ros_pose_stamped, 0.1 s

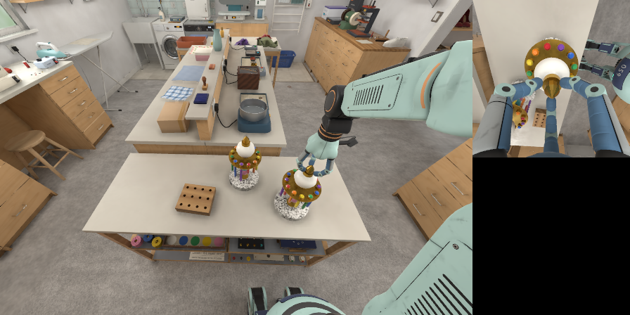R 406 -51 285, 0 0 -100, -90 43 0, 33, tips 0 -24 147, 21 12 147, -21 12 146. Base. Camera 51 210 742, 66 0 -75, 0 -100 0
pose: {position: {x: 0.4061, y: -0.0515, z: 0.2853}, orientation: {x: 0.536, y: -0.845, z: 0.001, w: 0.001}}
gripper: {position: 0.0326}
thumb: {thumb_x: 0.0000, thumb_y: -0.0245, thumb_z: 0.1468}
index: {index_x: 0.0213, index_y: 0.0122, index_z: 0.1468}
middle: {middle_x: -0.0208, middle_y: 0.0119, middle_z: 0.1462}
base: {forward: 0.0000, left: 0.0000, turn_left: 0.000}

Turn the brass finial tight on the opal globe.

pose: {position: {x: 0.4059, y: -0.0517, z: 0.2853}, orientation: {x: 0.579, y: -0.815, z: 0.001, w: 0.001}}
gripper: {position: 0.0328}
index: {index_x: 0.0214, index_y: 0.0122, index_z: 0.1467}
middle: {middle_x: -0.0206, middle_y: 0.0116, middle_z: 0.1462}
